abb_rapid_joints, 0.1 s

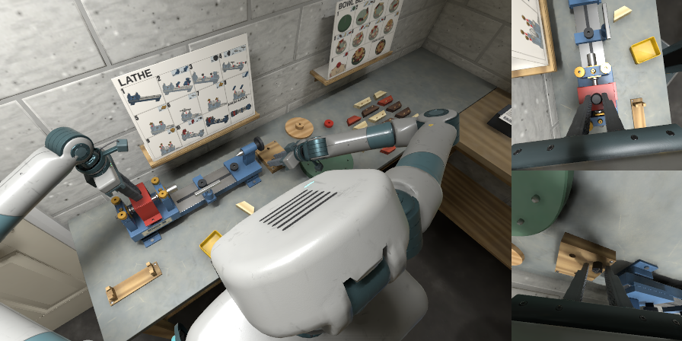R joints 55 75 -90 121 -153 37 57, 558 -374 44, 61 20 -76, -31 95 0, 35. L joints 83 40 -79 106 92 -87 -24, 589 147 223, -1 -21 -98, -100 0 1, 23. Torso joints 804. Base. Camera 49 83 926, 47 -34 -82, -57 -82 1
T_ROB_R: MoveAbsJ [54.8,75.3,-89.5,121.5,-153.0,37.1,57.1], vmax, fine, tool0;
T_ROB_R: g_MoveTo 35.1;
T_ROB_L: MoveAbsJ [83.3,40.1,-79.2,106.0,91.9,-86.9,-24.3], vmax, fine, tool0;
T_ROB_L: g_MoveTo 23.1;
Set_torso [804.1];
Set_base [0.0,0.0,0.0];

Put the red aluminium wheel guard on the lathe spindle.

T_ROB_L: MoveAbsJ [82.9,40.1,-79.3,106.2,91.6,-86.6,-24.3], vmax, fine, tool0;
T_ROB_L: g_MoveTo 0.8;
